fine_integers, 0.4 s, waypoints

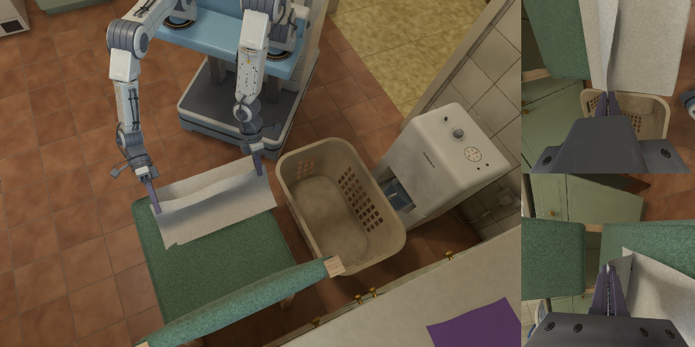R 923 40 577, 66 65 -38, -27 -27 -92, 2. L 683 286 586, 28 30 -91, -64 -64 -41, 2. Camera 1167 431 1606, -42 -12 -90, -36 93 4
92287,4014,57743,-18473,7696,-5132,192,68263,28568,58638,-25300,10458,-2133,196

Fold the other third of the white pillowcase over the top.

90305,2088,53300,-19154,7989,-4909,0,66226,26388,53226,-23248,9619,-3213,17
